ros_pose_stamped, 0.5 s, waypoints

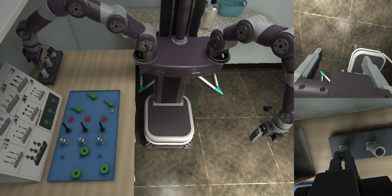R 115 -746 904, 1 -17 -99, -100 -9 1, 13. L 450 371 777, 0 0 -100, 0 -100 0, 94. Base. Camera 839 -182 1633, -59 0 -81, -1 100 1
right_pose: {position: {x: 0.1150, y: -0.7460, z: 0.9043}, orientation: {x: 0.737, y: -0.670, z: 0.061, w: 0.060}}
right_gripper: {position: 0.0126}
left_pose: {position: {x: 0.4505, y: 0.3712, z: 0.7774}, orientation: {x: -1.000, y: 0.000, z: 0.001, w: 0.000}}
left_gripper: {position: 0.0940}
base: {forward: 0.0000, left: 0.0000, turn_left: 0.000}

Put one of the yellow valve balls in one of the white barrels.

right_pose: {position: {x: 0.1150, y: -0.7461, z: 0.9042}, orientation: {x: 0.737, y: -0.670, z: 0.062, w: 0.060}}
right_gripper: {position: 0.0260}
left_pose: {position: {x: 0.4505, y: 0.3711, z: 0.7777}, orientation: {x: -1.000, y: 0.000, z: 0.001, w: -0.001}}
base: {forward: -0.0001, left: -0.0005, turn_left: 0.000}
